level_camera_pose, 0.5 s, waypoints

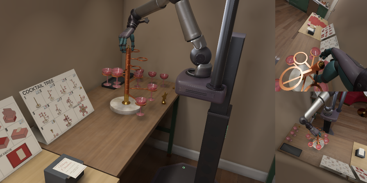R -37 372 1470, 10 99 -9, -63 -1 -78, 67, tips 15 6 124, 24 87 126, 7 87 125, -10 40 66, -21 39 59. Base. Camera 775, 2 41 91, 100 -6 0
R491593618510599491437499422067t500500500i500500500m500500500r500500500l500500500 B500500500

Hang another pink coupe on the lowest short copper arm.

R491584618509599491437499423067l499500499
